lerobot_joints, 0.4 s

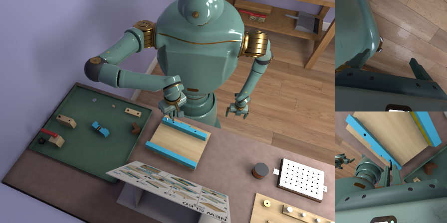R joints 115 27 -98 122 129 -99 81, 391 -69 941, 0 0 -100, 69 -73 0, 8. L joints -31 23 -21 77 12 -34 37, 21 302 416, 0 0 -100, 0 100 0, 110. Torso joints 243. Base. Camera 946 33 1871, -52 -12 -85, -17 99 -3
{"right_j1.pos": 114.8, "right_j2.pos": 26.7, "right_j3.pos": -97.6, "right_j4.pos": 121.7, "right_j5.pos": 129.2, "right_j6.pos": -99.0, "right_j7.pos": 80.6, "right_grip.pos": 8, "left_j1.pos": -30.7, "left_j2.pos": 23.1, "left_j3.pos": -20.8, "left_j4.pos": 77.1, "left_j5.pos": 12.2, "left_j6.pos": -34.4, "left_j7.pos": 36.5, "left_grip.pos": 100, "t1.pos": 243.3, "forward.pos": 0.0, "left.pos": 0.0, "turn_left.pos": 0.0}

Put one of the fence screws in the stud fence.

{"right_j1.pos": 114.5, "right_j2.pos": 26.6, "right_j3.pos": -97.8, "right_j4.pos": 121.7, "right_j5.pos": 128.7, "right_j6.pos": -98.8, "right_j7.pos": 80.6, "right_grip.pos": 0, "left_j1.pos": -30.7, "left_j2.pos": 23.1, "left_j3.pos": -20.8, "left_j4.pos": 77.0, "left_j5.pos": 12.2, "left_j6.pos": -34.4, "left_j7.pos": 36.5, "left_grip.pos": 100, "t1.pos": 243.4, "forward.pos": 0.0, "left.pos": 0.0, "turn_left.pos": 0.0}
